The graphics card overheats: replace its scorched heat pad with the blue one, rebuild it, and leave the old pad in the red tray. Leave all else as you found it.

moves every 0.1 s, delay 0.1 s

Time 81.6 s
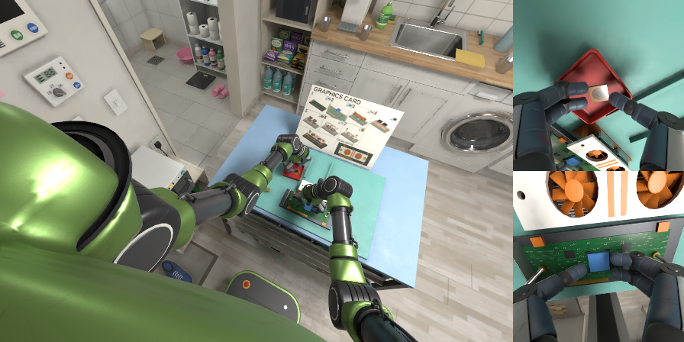C558 R561719340505600498586494450030t500476629i512523631m488523630e561652247 L554720391500600500593500536026t500522630i512479631m488479631e490640315

L500494498
R500499499 L500498499
hold
hold
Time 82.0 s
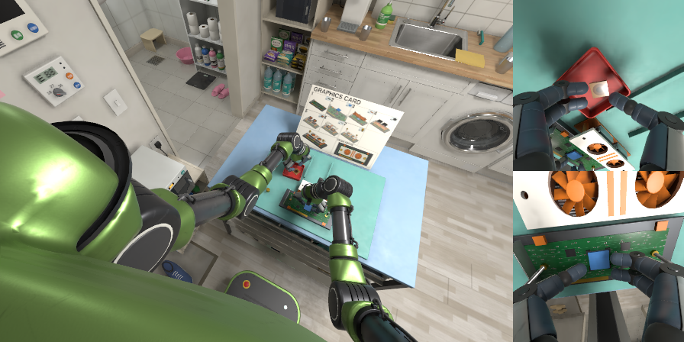C558 R561719340505600497586494450030t500476629i512523631m488523630e561652247 L554718391500600500593500536026t500522630i512479631m488479631e490640315

R501492499 L500495496501503499500t500501500i500499500m500499500
R504486499501500502500t500498500i500501500m500501500 L501490491501507497500t500503500i500497500m500497500
R511478501502500504500 L503485485502512494500
R518476502504500507500t500496500i500504500m500504500 L504482480502517492500t500504500i500496500m500496500
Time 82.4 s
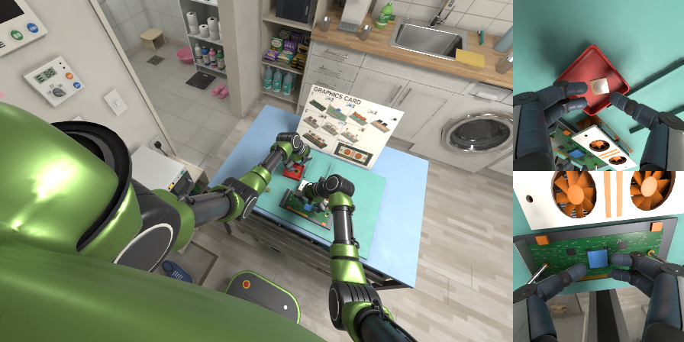C558 R563715340503600498587496450032t500475629i512524631m488524630e561653246 L554716389503600501595497530031t500524630i512477631m488477631e488642312

R528478504506500510500 L505480475503522489500t500504500i500496500m500496500
R537484504507500513500t500496500i500504500m500504500 L506481472502527487500t500504500m500496500
R543491506508500516500t500496500i500505500m500504500 L507487469501530485500t500505500i500495500m500495500
R546496507509499517500t500496500m500504500 L508492467499532484500
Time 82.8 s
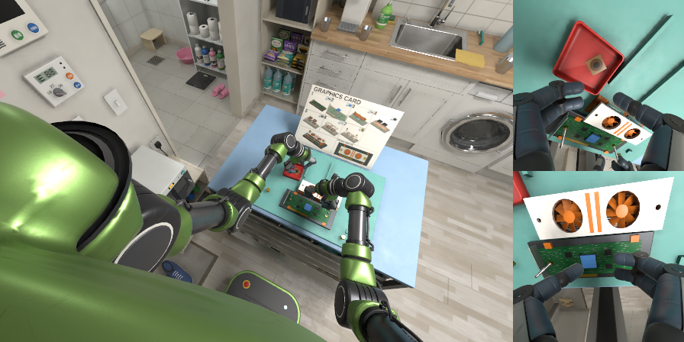C558 R574709342489599506586512450041t500471629i512528631m488528630e567652247 L556710380517598501598483501039t500529630i512473631m488472631e483647307

R545499507509499516500t500495502i500505502m500505502 L508497468498531484500t500505501i500494501m500495501
R543501506509500515500 L507500469497530485500t500503500i500496500
R538502505508500514500t500496504i500504504m500505504 L506501473496526487500t500505503i500495503m500495503
R533503504507500512500t500497503i500503503 L505503477496522489500t500504504i500496504m500496504
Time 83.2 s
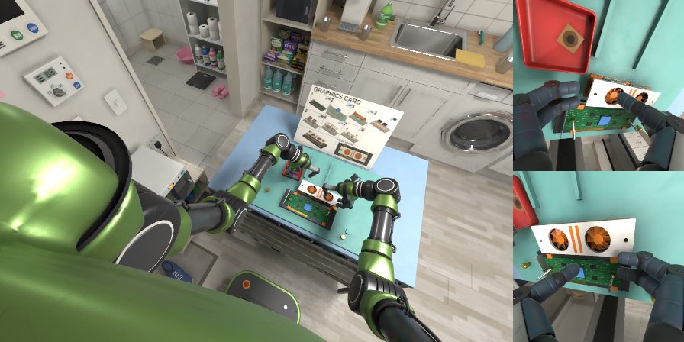C558 R588710344471594517582534454050t500466632i512533633m488533633e576648252 L559710369532594489588466468049t500534630i512467631m488468632e482647308

R523506503505500509500m500503503 L504506483496517492500
R514509501503500505500i500501501 L502510488497512495500
R506508500m500500501 L501508493
hold
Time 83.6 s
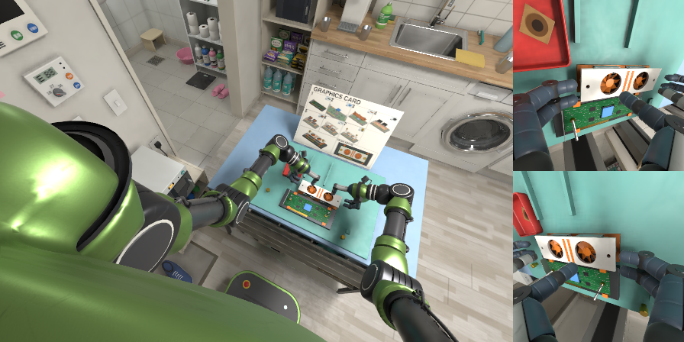C558 R594712345463590521579543455055t500464634i512535635m488536635e582645256 L560712364537591480579458455055t500537634i512464635m488465635e483644311

hold
hold
hold
R499499499
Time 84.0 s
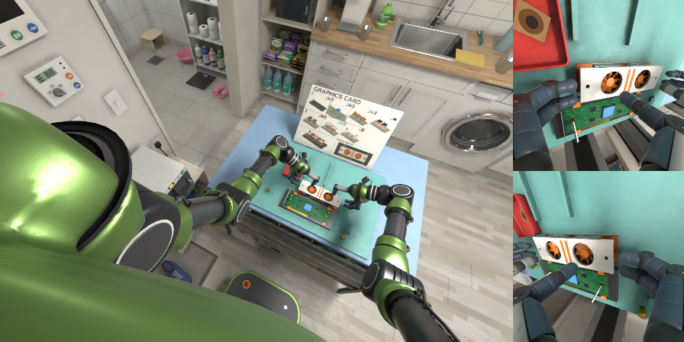C558 R594713345463591521579542455055t500464634i512535635m488536635e582645256 L560713364537591480579458455055t500537634i512464635m488465635e484644312

R498504499 L500504499
R496514500 L500514499
R492519502 L502519497
R488519505 L507519495500501500500
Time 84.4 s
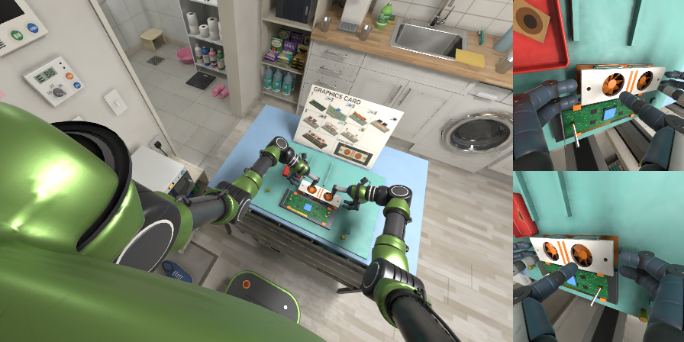C558 R593716345463591521579542455055t500464634i512535635m488535635e583644257 L561716364537591479579458455055t500537634i512464635m488465635e485643313

R486513506 L511513493
R487507505 L511507493
R488502505 L510502493
R489500504 L509499494
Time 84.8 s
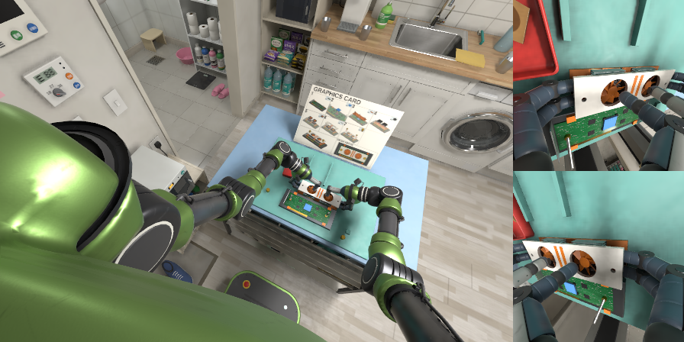C558 R589720347463591521579542456055t500464634i512535635m488536635e582643259 L564720362536591479579458455055t500537634i512464635m488464635e487641314

R492499503 L507498495
R494497501 L504497496
R496495500 L502495497i500502500
R497493500i500497500 L501493498
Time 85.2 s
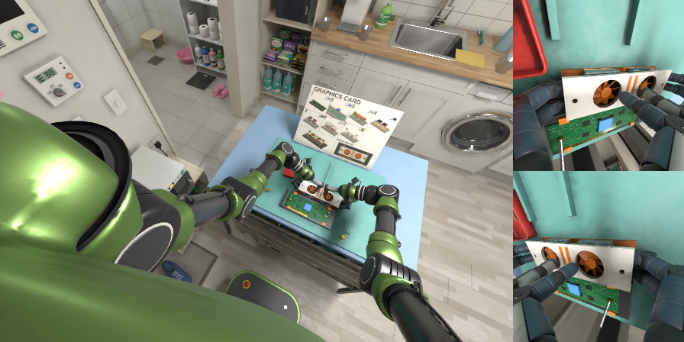C558 R588720348464591521579542455058t500464634i512539636m488539636e581644259 L566720361536591479579458455058t500537634i512461635m488461636e488641314

R498492500i500496499m500495499 L501492498i500504500m500505499
Ri500495499 Li500505500
Ri500494499m500494499 Li500506499m500506499
Ri500493499m500493499 Li500507499m500507499
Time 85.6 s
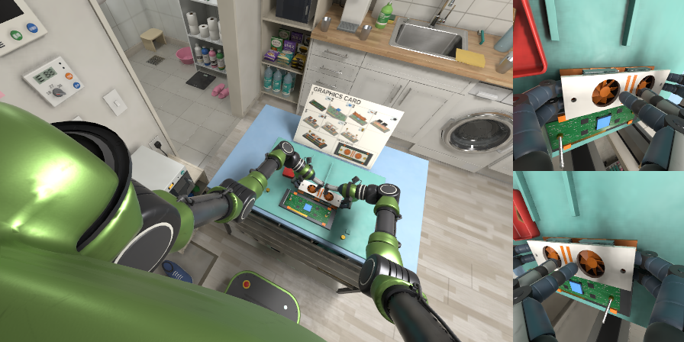C558 R587718348463591521579542455058t500464634i512539636m488539636e580644259 L566718361536591479579458455059t500537634i512461636m488461636e487642313

Li500508499
Ri500492498m500492498 Lm500508499
R497497500 L501496498i500508498m500508498
R497489500i500492498m500492498 L501488498i500508498m500508498
R496479499i500492499 L500479497i500508498m500508498
R493467495i500492499m500492499 L496467493i500508498m500508498
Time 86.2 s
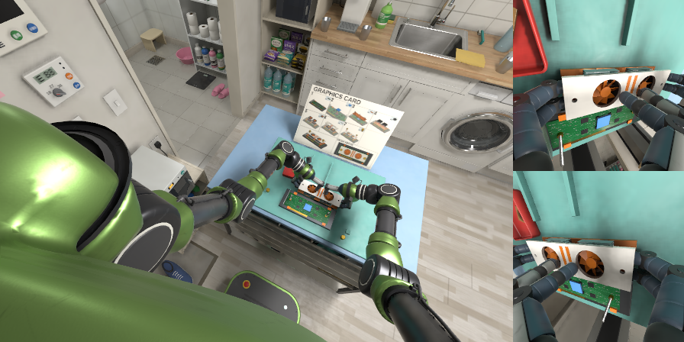C558 R587717348463591521579542455057t500464634i512537635m488537635e580645257 L566717361536591479579458455057t500537634i512463635m488463635e486643312

R488460490i500491499 L491460487
R479461482m500492499 L484461479i500508499
R472466475 L477467472m500508499
R466478469m500492499 L471479466i500508499
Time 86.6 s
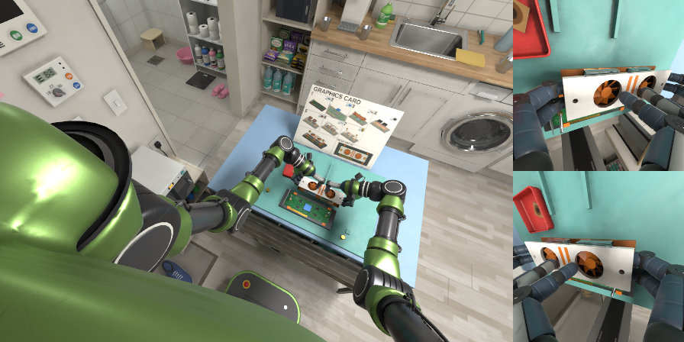C558 R584705345464591521579542455055t500464634i512536635m488536635e574650248 L562705357536591480579459455056t500537634i512464635m488464635e480649302

R464489467 L469489464
R470498473i500492499 L474498470
R479502482 L483502479
R489502491
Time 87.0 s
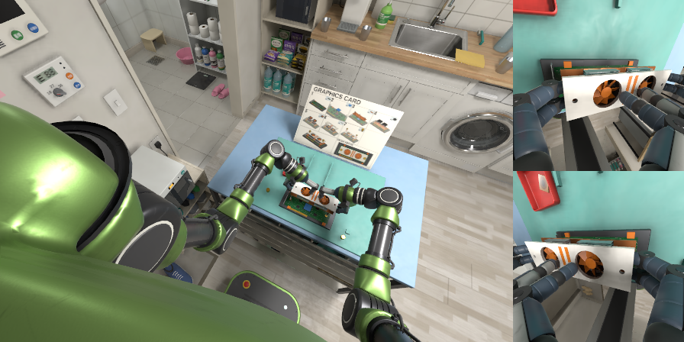C558 R574702335464591521579542455055t500464634i512536635m488536635e567654238 L552701348536591480579458455056t500537634i512464635m488464635e473654292

L499501495i500508499
hold
R497498500
hold
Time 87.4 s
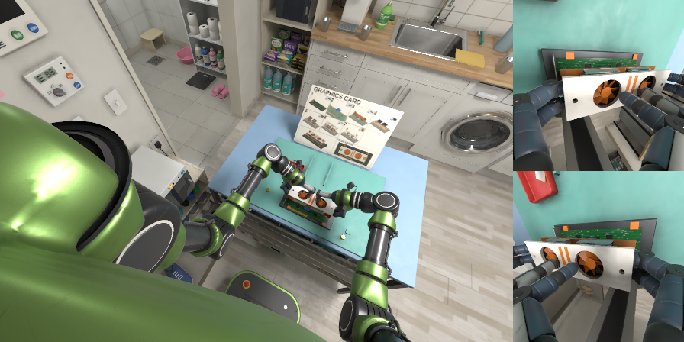C558 R573703333464591521579542455055t500464634i512536635m488536635e566655237 L550702346536591479579458455055t500537634i512464635m488464635e472654291

hold
L501499497500499499500
R497500500500499501500 L501500496
R497501500 L501501496
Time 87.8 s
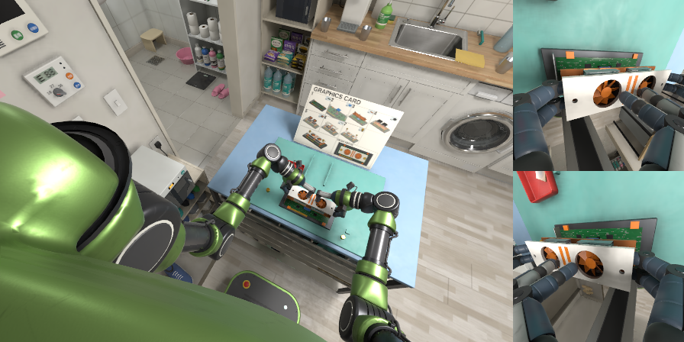C558 R572702333464591521579542455055t500464634i512536635m488536635e567655237 L550702346537591480579458455055t500537634i512464635m488464635e472654291

R498502500 L501502496500499500500m500508500
R498503500 L502504497
R498504500 L502505497
R497505500 L501505498
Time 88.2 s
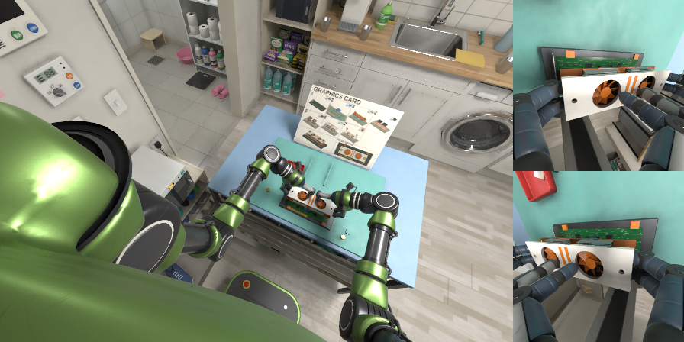C558 R572704333463591520579542456055t500464634i512535635m488535635e567654237 L550704345537591480579458456055t500537634i512465635m488465636e471654290

R497505500 L501505498m500507499
R497506500 L501506498i500506499
R497505500 L501506498i500505499m500506498
R497505500 L501506498
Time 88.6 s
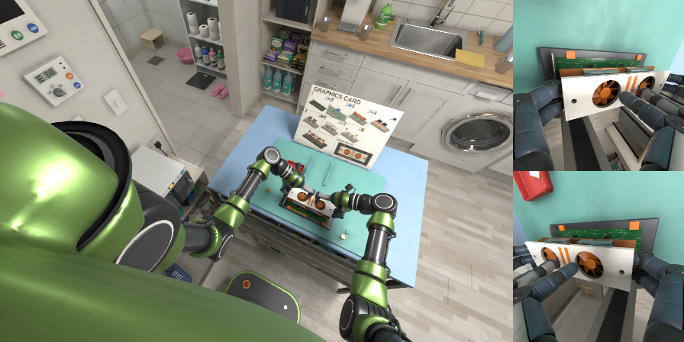C558 R572706333463591520579542456055t500464634i512535635m488535635e567654238 L550706346537591480579458456054t500537634i512466635m488466636e471654290

R497505500 L501506498m500505499
R497505500i500494499 L501505498i500504500m500504499
R497505500 L501505498
R497505500 L501505498
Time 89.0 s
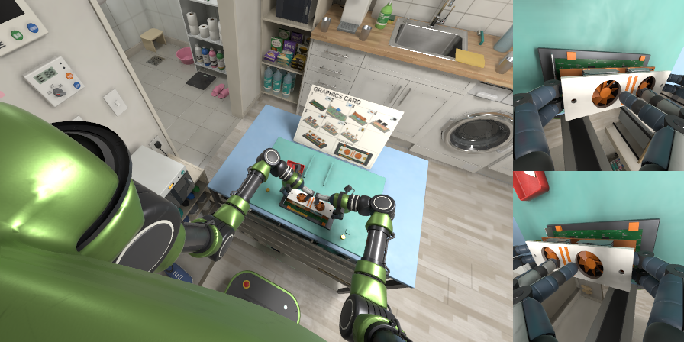C558 R572709333463591520579542456055t500464634i512535635m488535635e567654238 L550709345537591480579458456054t500537634i512466635m488466635e471654291

R497506500m500494499 L500506498i500504499m500504499
R497506500 L500506498
R497506500m500494498 L500506498i500504499
R497505500 L500506498
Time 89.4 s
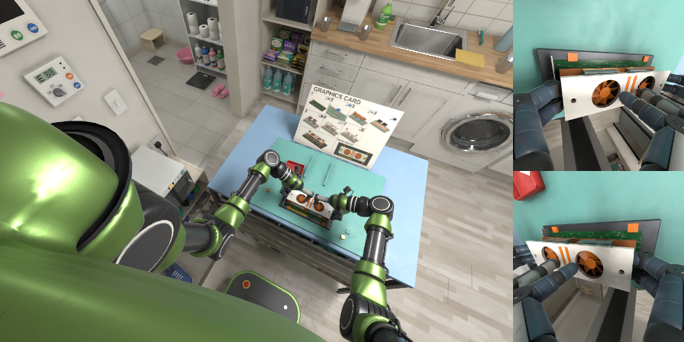C558 R572711333463591520579542456055t500464634i512535635m488535635e567654238 L550711345537591480579458456055t500537634i512465635m488465635e472654291

R497505500 L500505498m500504499
R497505500 L500505498i500503499
R497505500m500494499 L500506498m500503499
R497504500 L500505498
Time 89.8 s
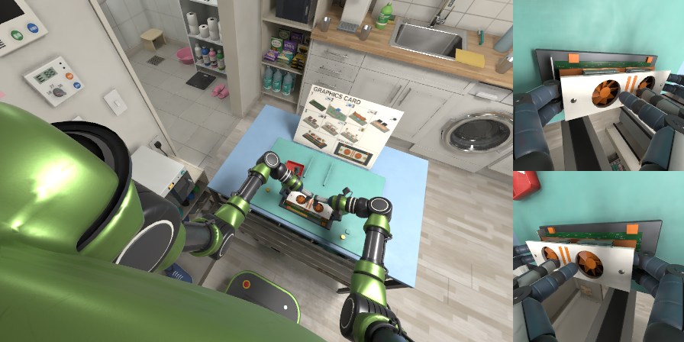C558 R572714333463591520579543456055t500464634i512535635m488535635e567654239 L550714345537591480579458456055t500537634i512465635m488465635e472654291

Ri500495499
R497500500 Lm500503499
hold
hold
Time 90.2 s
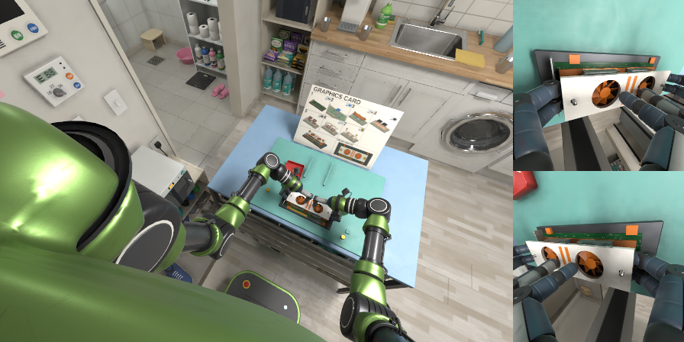C558 R572715333463591520579542456055t500464634i512535635m488535635e567654239 L550715346537591480579458456055t500537634i512465635m488465635e472654292

R501499499 L497499501
R505498497 L493499503i500502500
R511496494 L488496506
R514493492i500496499 L483491509t500499499i500501499m500501499
R515483490500500499500i500498499m500498500 L480480510501500501500
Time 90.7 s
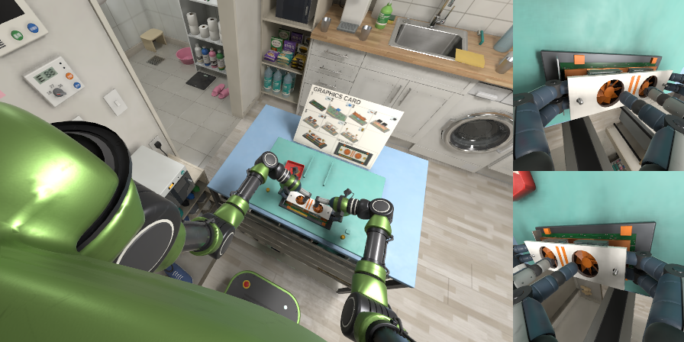C558 R575714332462590521579543456050t500464634i512531634m488530634e568654238 L547714347537591480579458456052t500537634i512468635m488468634e471654292

R514475488499500497500t500504496i500499496m500499496 L479473509501499503500t500496495i500502495m500502495
R517474479496500492500t500503500i500502500m500502500 L474475512504495509500t500498500i500499500m500500499
R520481469493500486500t500504499i500502500m500502499 L466484516506491515500t500497497i500501497m500501497
R524493460490500481500t500504498i500498499m500498499 L458495520508488520500t500496498i500503498m500503499
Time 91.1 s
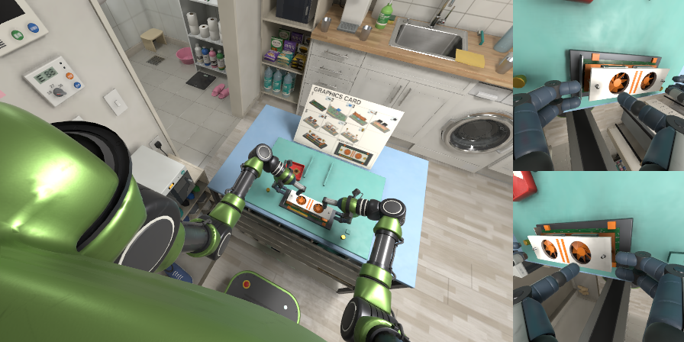C558 R581706325470594517582535454047t500467633i512531633m488531633e567655234 L539706352530594485585466458048t500534632i512468633m488469632e469655290

R525503456488500478500t500503497i500498498m500498498 L454503522509486522500i500503498
R524516458488499479500m500498498 L456516521508487521500t500497499i500504500m500505500
R521526464490499482500t500503499i500497499m500495499 L462526519506488519500t500495500i500505500m500505500
R515530475493499487500t500502499i500498499m500498499 L473531513504492514500t500497500i500502500m500501500
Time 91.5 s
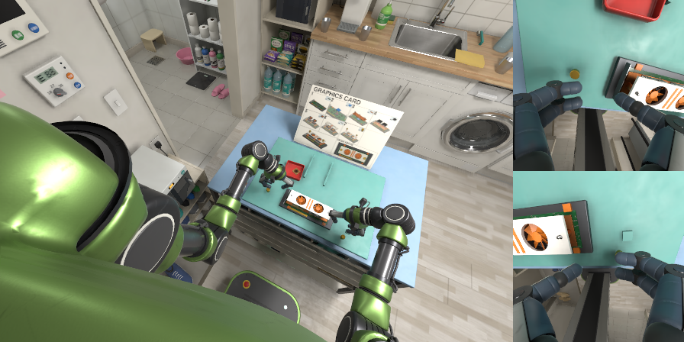C558 R590711311493600504587508452042t500470630i512529631m488528631e563657228 L524711361508600497595492470039t500529630i512472631m488473631e468655288

R509528485496500492500t500504499i500497499m500497499 L483528508503495509500t500497499i500502499m500502499
R504518492498500496500t500501500i500499500m500499500 L492518504t500498500i500502500m500502500
Rt500503499i500498499m500498499 L496508501501499502500t500498499i500502499
Rt500502500i500497500m500498500 Lt500496498i500503499m500503499
